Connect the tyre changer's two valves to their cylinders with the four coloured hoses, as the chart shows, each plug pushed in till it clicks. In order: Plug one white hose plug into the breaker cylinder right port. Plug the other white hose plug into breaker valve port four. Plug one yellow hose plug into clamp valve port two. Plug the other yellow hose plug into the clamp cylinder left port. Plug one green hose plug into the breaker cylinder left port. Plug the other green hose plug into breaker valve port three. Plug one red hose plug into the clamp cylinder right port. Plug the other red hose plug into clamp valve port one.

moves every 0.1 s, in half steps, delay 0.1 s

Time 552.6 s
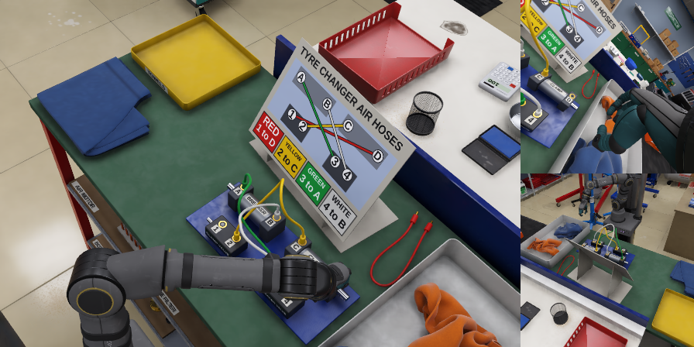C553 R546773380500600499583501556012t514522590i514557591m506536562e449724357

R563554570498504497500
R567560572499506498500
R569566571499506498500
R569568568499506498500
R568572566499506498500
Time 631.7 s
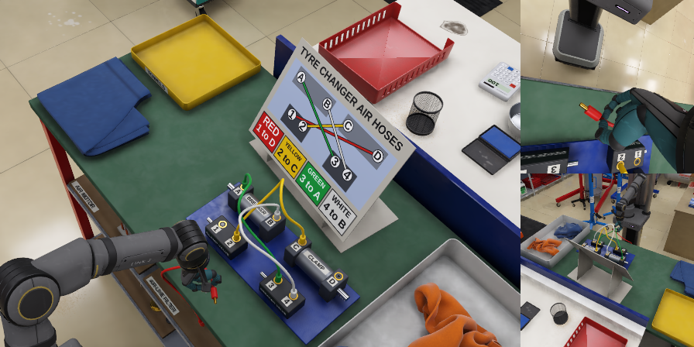C553 R488810401567574512425566507000t516530591i518545593m506538553e417729355

hold
hold
hold
hold
hold
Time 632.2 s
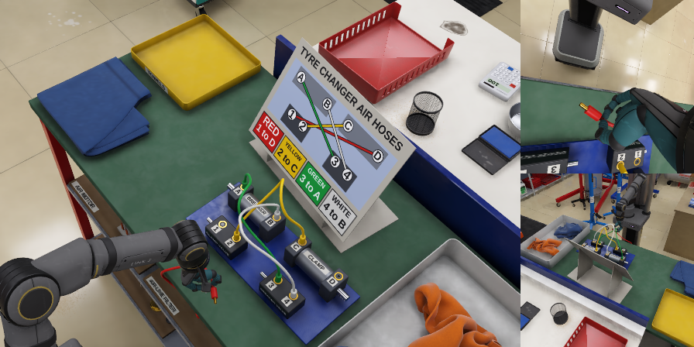C553 R488810401567574512425566507000t516530591i518545593m506538553e417729355

hold
hold
hold
hold
hold
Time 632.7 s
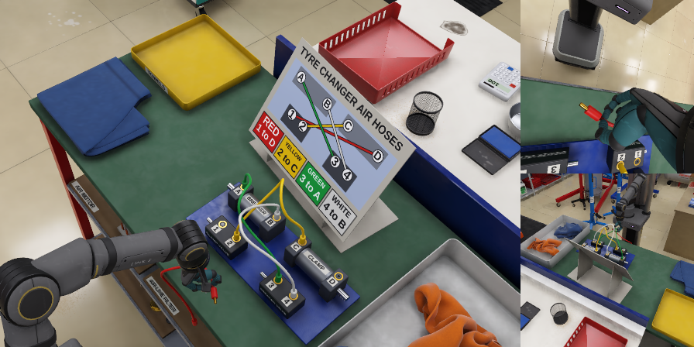C553 R488810401567574512425566507000t516530591i518545593m506538553e417729355

hold
hold
hold
hold
hold
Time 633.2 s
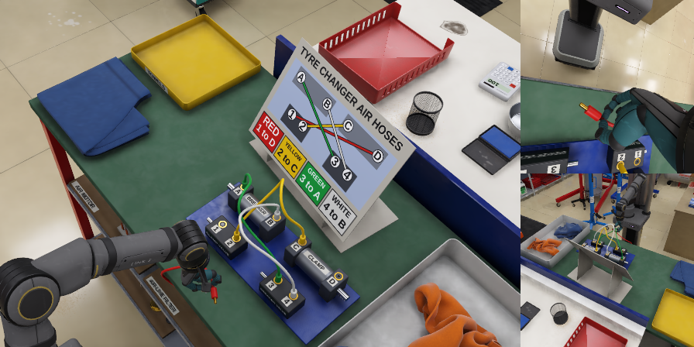C553 R488810401567574512425566507000t516530591i518545593m506538553e417729355

hold
hold
hold
hold
hold
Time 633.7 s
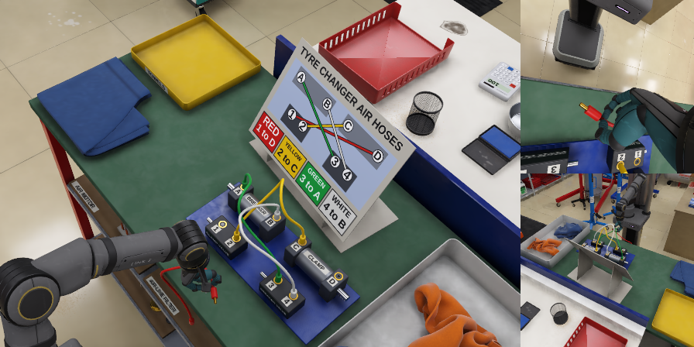C553 R488810401567574512425566507000t516530591i518545593m506538553e417729355

hold
hold
hold
hold
hold
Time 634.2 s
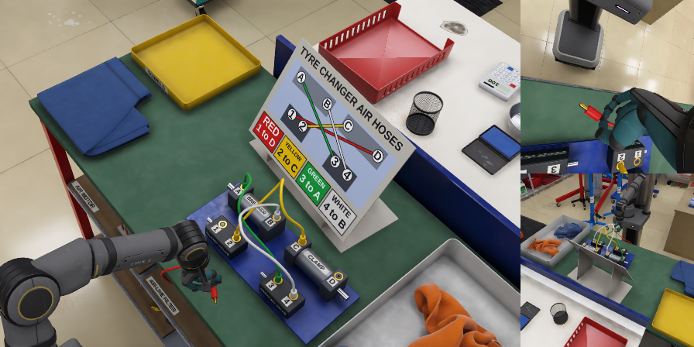C553 R488810401567574512425566507000t516530591i518545593m506538553e417729355

hold
hold
hold
hold
hold
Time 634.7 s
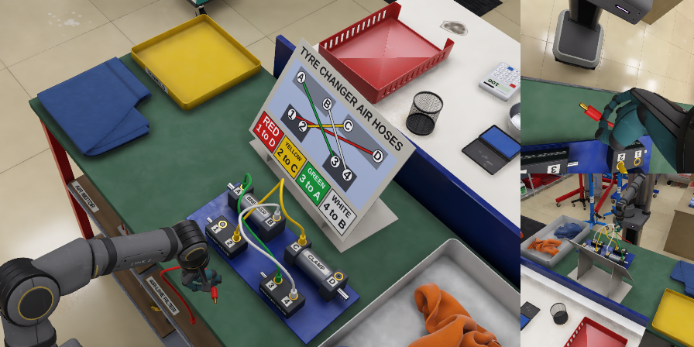C553 R488810401567574512425566507000t516530591i518545593m506538553e417729355

hold
hold
hold
hold
hold
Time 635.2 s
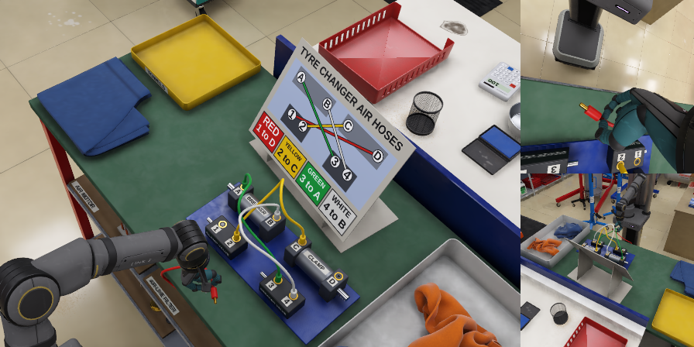C553 R488810401567574512425566507000t516530591i518545593m506538553e417729355

hold
hold
hold
hold
hold
